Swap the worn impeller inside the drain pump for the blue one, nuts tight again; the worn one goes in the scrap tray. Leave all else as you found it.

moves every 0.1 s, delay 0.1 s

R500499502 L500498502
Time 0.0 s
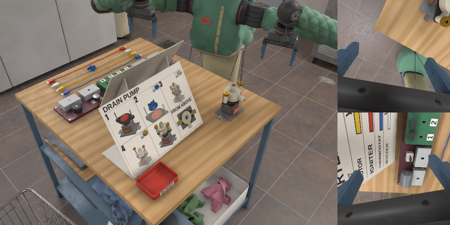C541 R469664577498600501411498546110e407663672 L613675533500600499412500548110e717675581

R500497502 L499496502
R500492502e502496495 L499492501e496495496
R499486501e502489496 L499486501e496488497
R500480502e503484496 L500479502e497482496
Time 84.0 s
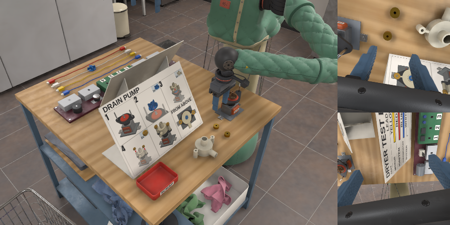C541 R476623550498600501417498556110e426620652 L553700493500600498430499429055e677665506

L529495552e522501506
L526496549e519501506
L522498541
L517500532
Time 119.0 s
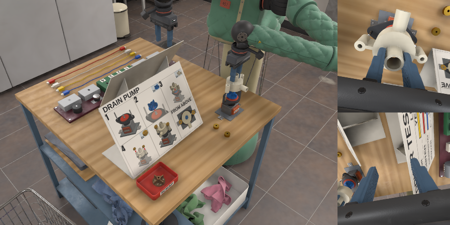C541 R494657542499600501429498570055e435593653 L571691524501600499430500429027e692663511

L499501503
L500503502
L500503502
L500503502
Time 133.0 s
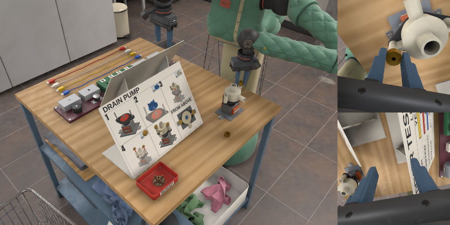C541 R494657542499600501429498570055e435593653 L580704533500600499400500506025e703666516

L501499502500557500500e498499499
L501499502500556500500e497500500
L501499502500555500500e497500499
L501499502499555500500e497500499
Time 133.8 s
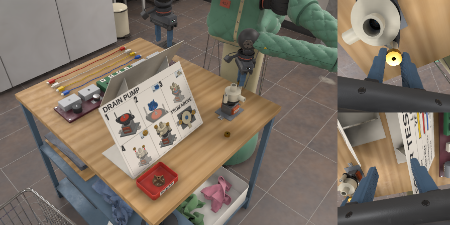C541 R494657542499600501429498570055e435593653 L578704534498600500502500600024e704664516

L501499502499555500500e496500499
L501499501500555500500e497501499
L501499501500555500500e496501499
L501499501499557500500e496500498
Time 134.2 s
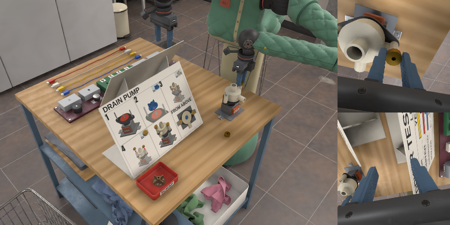C541 R494657542499600501429498570055e434592653 L579704535498600502580500560024e704664516

L500499501499557500500e496500498
L500499501499555500500e496501498
L500499501499555500500e496500498
L500499501500556500500e496501498
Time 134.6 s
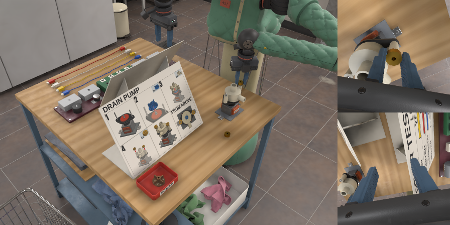C541 R494657542499600501429498570055e435593653 L580704536500600502598501483024e704663515

L500499501500556500500e496501499
L499499501500555500500e496501498
L499499501500556500500e496501498
L499499501500553500515e496501498
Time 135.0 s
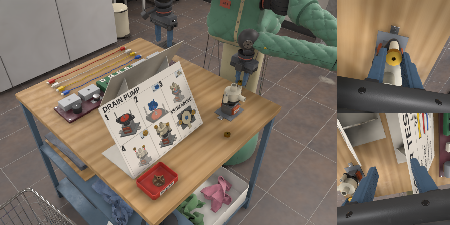C541 R494657542499600501429498570055e435593653 L581704535501600502555501417024e703662515

L499499501500535500509
L499499502500510500500
L499499502500480500500
L500498502499456500500
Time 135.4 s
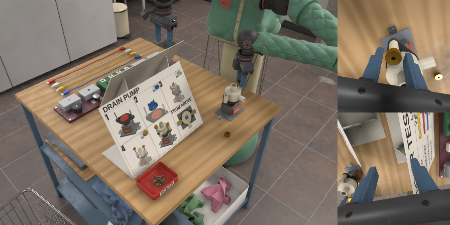C541 R494657542499600501429498570055e434593653 L581705535502600501518501402033e703662515

L500498502499444500500
L500498502500443500500e498502499
L500499501500443500500e498501499
L500498501500443500500
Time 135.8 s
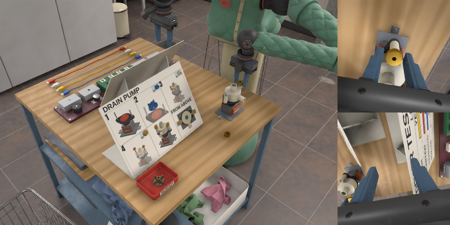C541 R494657542499600501429498570055e434593653 L580705535501600502585500447033e703663515

L499498502500443500500
L499498502500442500500
L500499501499443500500
L500499501499443500500e497502499
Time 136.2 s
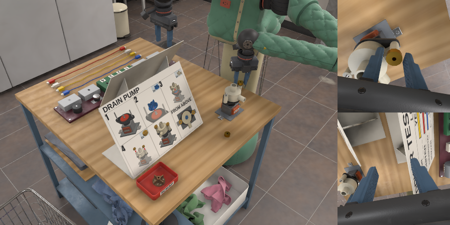C541 R494657542499600501429498570055e434593653 L579704535499600502596500528033e703664515

L500498502500444500500e496501499
L500498502500443500500e496502499
L500499502500442500500e496504499
L499498501500442500500e496504498
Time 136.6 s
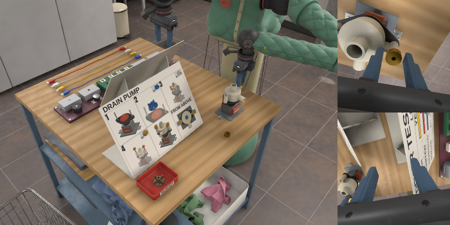C541 R494657542499600501429498570055e434593653 L579705535498600500554501584033e703664515

L500498501500444500500e496504499
L500498502500443500500e496504499
L500499502500443500500e497504499
L500499502500442500500e496505499
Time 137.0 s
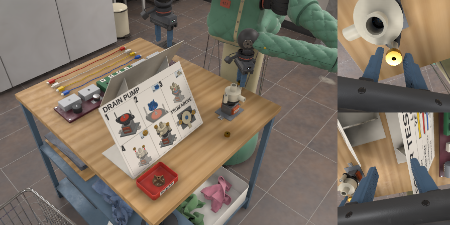C541 R494657542499600501429498570055e434593653 L579704534498600499464500593033e703665515

L500498501500442500500e496504499
L500498501500442500500e496504499
L500498501500442500500e497505499
L500498501500443500500e497504499
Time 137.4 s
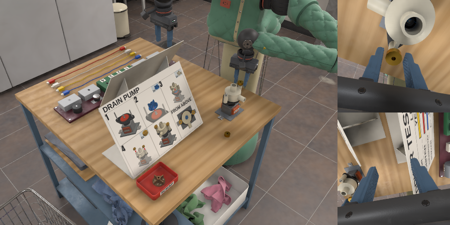C541 R494657542499600501429498570055e434593653 L579705533500600498411500545033e703666515

L500499502500443500500e497504499
L499499502500442500500
L499498502500442500500
L500498502500446500486
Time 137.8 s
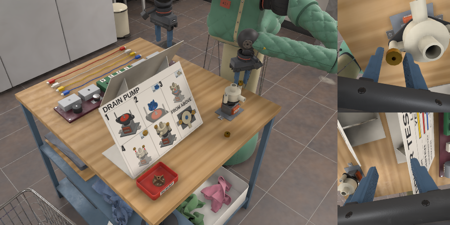C541 R494657542499600501429498570055e434593653 L580704533501600499411501455033e702667515

L500498502500465500500
L500498501499487500500
L500499502499497500500
hold
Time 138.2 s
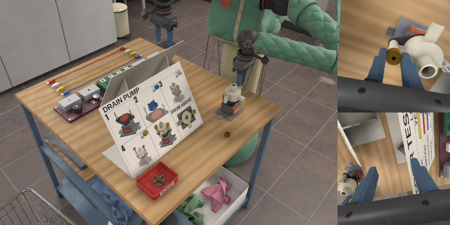C541 R494657542499600501429498570055e434593653 L581704534502600499438500422025e702668516

L500499502500500500493
L500499502500500500504
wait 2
L500499502500524500500
L500499502500547500500e498498499
L500499502500556500500e498497499
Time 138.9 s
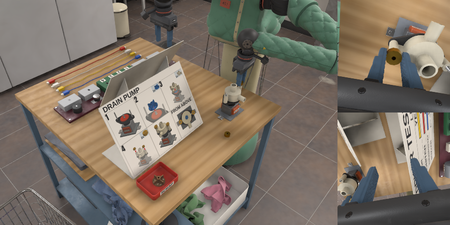C541 R494657542499600501429498570055e434593653 L581704534501600499422500438024e702667516

L500499502500556500500e498498499
L500499501500557500500e498500499
L500498501500558500500e498500499
L500498501500558500500e497500499
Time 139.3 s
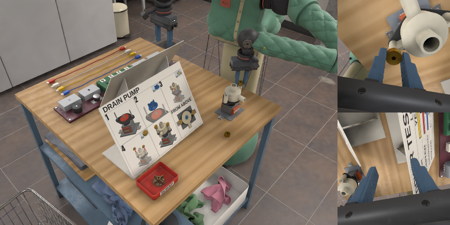C541 R494657542499600501429498570055e434593653 L580704533500600498400500504024e703666516

L499499501500557500500e497500498
L499499501500558500500e497500498
L499499502500557500500e497501499
L500499501500558500500e498500499
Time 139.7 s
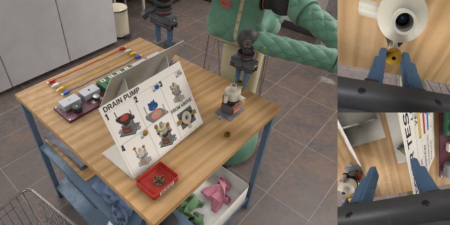C541 R494657542499600501429498570055e434593653 L579704534499600499446500584024e703665515

L500499501500556500500e498500499
L500499502500557500500e498501499
L499499502500557500500e497500499
L500499502500558500500e497501499
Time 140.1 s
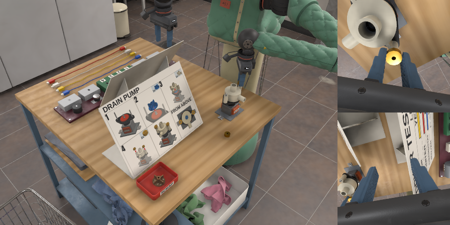C541 R494657542499600501429498570055e434593653 L579704534498600500525500597024e703664515

L500499502500557500500e497501499
L500499502500557500500e497501499
L500499502500558500500e497500499
L500499502500557500500e496500498
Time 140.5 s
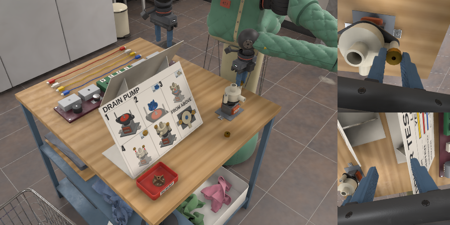C541 R494657542499600501429498570055e434593653 L579704535499600501589500546024e704663515

L499499502500558500500e496501498
L499499502500557500500e496501498
L499499502500557500500
L500499502500557500500
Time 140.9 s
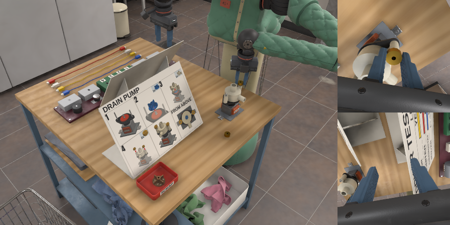C541 R494657542499600501429498570055e434593653 L580705535500600502594500465024e703663515

L500499502500557500500
L500499502500557500500
L500499502500554500514e497498498
L500499502500535500510
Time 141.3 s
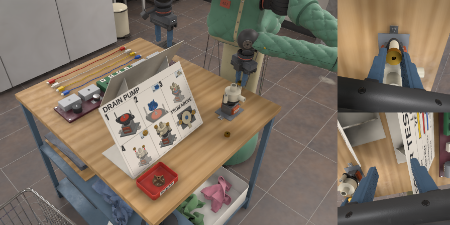C541 R494657542499600501429498570055e435593653 L581705535501600501537500407024e703662515

L500499502500510500500
L500499502500480500500
L500499502500456500500
L500498501500445500500
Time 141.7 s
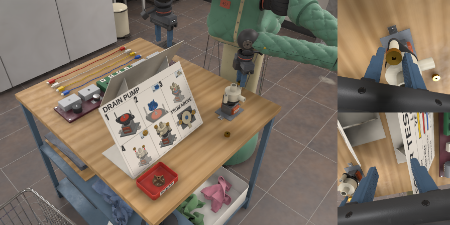C541 R494657542499600501429498570055e435593653 L581705535501600501537500407034e703662515

L500498501500442500500
L499498502500442500500e497502499
L499499502500443500500e496501499
L499498502500442500500e496502499
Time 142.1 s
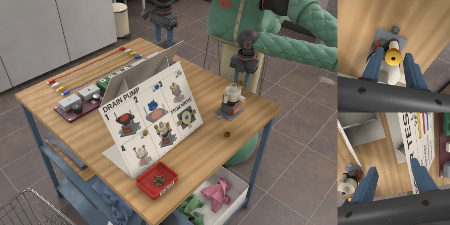C541 R494657542499600501429498570055e434593653 L580705535500600502594501466034e703663515

L500499502500444500500e496504499
L500498501500444499500e496504498
L500499501500443499500e496504499
L499498501500443500500e496504499
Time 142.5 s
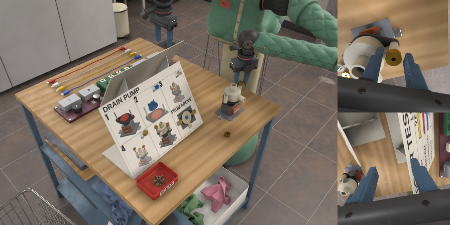C541 R494657542499600501429498570055e434593653 L579705535499600502588500547034e703664515

L500499502500444500500e497504499
L500499502500442500500e497505499
L500497501500442500500
L500499502500442500500
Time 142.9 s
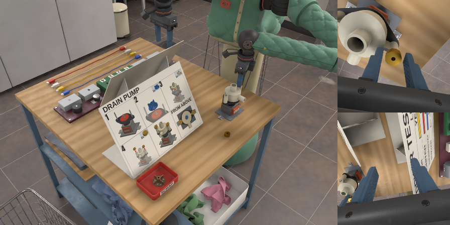C541 R494657542499600501429498570055e435593653 L579705535498600501535500594034e703664515

L500500502500444500500
L499498501500443499500
L499498501500444499500e495502498
L500499502500443500500e496501499
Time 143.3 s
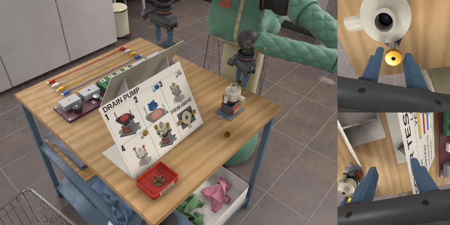C541 R494657542499600501429498570055e434593653 L579705534499600499445500583034e703666515

L500498502499443500500e498502499
L500498502500442500500e497505499
L500498501500442500500e496504499
L500500501500442500500e497505499
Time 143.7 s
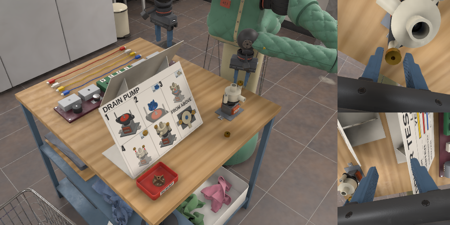C541 R494657542499600501429498570055e434592653 L579704533500600498403500526034e703666515

L500498501500442500500
L499498502500442500500
L499499502500447500485
L499498502500465500500
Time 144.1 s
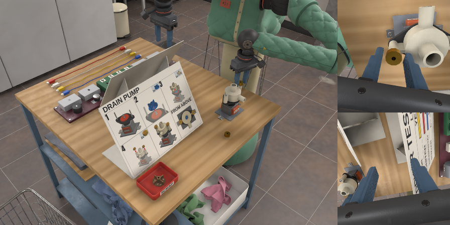C541 R494657542499600501429498570055e434593653 L580705534501600499422501437034e702668516

L500498501499486500500
hold
hold
L500498501500500500493
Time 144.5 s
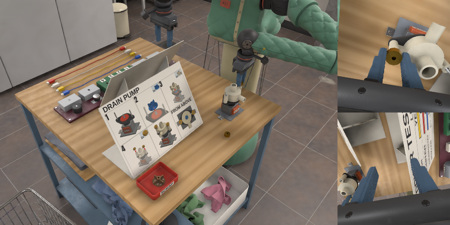C541 R494657542499600501429498570055e434593653 L581705534502600499438500422025e702668516

hold
L500498501500500500504
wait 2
L500498501500523500500
L500498501500547500500e497497498
L500498501500556500500e497496498
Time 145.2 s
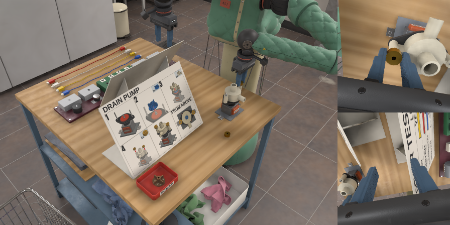C541 R494657542499600501429498570055e435593653 L580705534501600499416500445025e703667516

L500498500500558500500e497498499
L500498500500558500500e497500499
L500498500499558500500e497500499
L499498500499558500500e497500498
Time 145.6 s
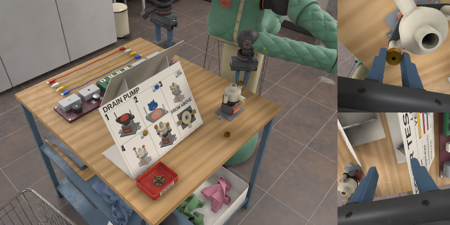C541 R494657542499600501429498570055e435593653 L580705533500600499401500515024e703666516

L499498500500559500500e497499498
L499499501500558500500e497500499
L499499501499557501500e498500500
L499499501499558501500e498500500
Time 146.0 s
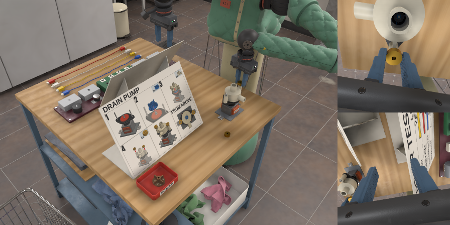C541 R494657542499600501429498570055e435593653 L579705534499600499444500583024e703666515

L499499502500558500500e497501498
L499499502500558500500e497500498
L498498502500558500500e497500498
L499498502500558500500e497500499
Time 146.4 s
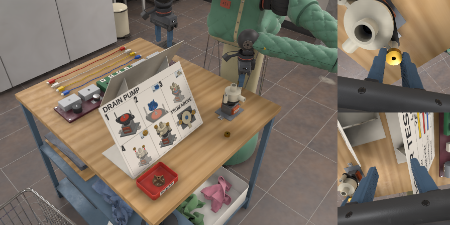C541 R494657542499600501429498570055e434593653 L579705534499600500535500594024e703664515

L499498502500557501500e498500500
L499498503500557501500e498500499
L499498503500557500500e497500498
L499499503500558500500e496501498
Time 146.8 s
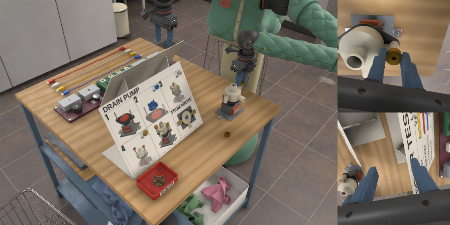C541 R494657542499600501429498570055e434593653 L579705535499600501593500537024e703664515

L499499503500558500500e497500499
L499499503500557500500
L499499503500557500500
L500499503500558500500
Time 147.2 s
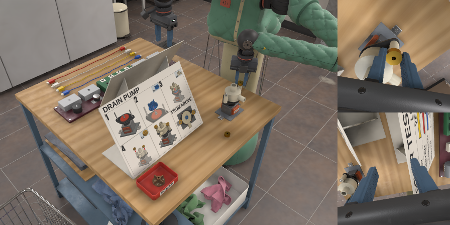C541 R494657542499600501429498570055e434592653 L580705535501600501590500457024e703663515

L500499503501559500500
L500499502501557500500e497499498
L500499502500554500514e497498498
L500499502500534500510
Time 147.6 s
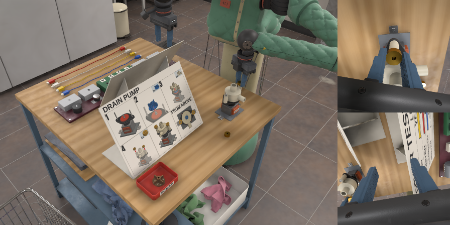C541 R494657542499600501429498570055e434593653 L581705535502600501529500404031e703662515

L500499502500511500500
L500499502500480500500
L500498502500456500500
L500498502500445500500
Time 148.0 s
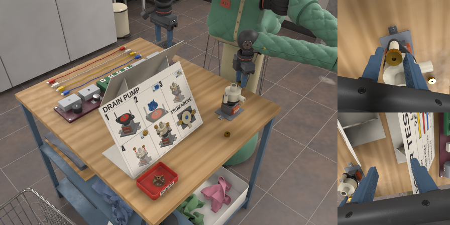C541 R494657542499600501429498570055e434593653 L581705535501600501547500412034e703663515

L500498501500443500500e497502499
L499498501500443500500e497501499
L499498501500442500500e497502499
L499498502500442500500
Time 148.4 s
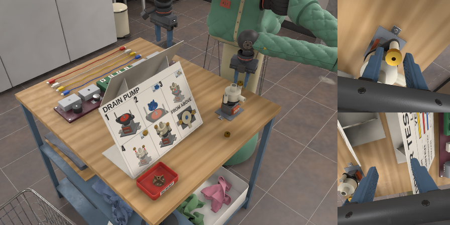C541 R494657542499600501429498570055e434592653 L580705535500600502597501475034e703663515

L500499502500442500500
L500498502500443500500
L500498502500443499500
L500498501500444499500e496502498
